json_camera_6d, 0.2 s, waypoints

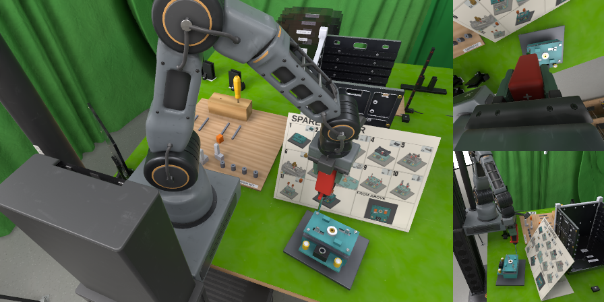R 252 48 714, 17 58 79, 82 37 -45, 42. Base. Camera 851, -7 -70 -71
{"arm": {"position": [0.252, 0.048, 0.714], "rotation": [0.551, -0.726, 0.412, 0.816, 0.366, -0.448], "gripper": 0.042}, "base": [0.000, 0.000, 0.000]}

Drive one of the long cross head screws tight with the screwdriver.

{"arm": {"position": [0.251, 0.049, 0.715], "rotation": [0.544, -0.727, 0.419, 0.821, 0.358, -0.445], "gripper": 0.032}, "base": [0.000, 0.000, 0.000]}
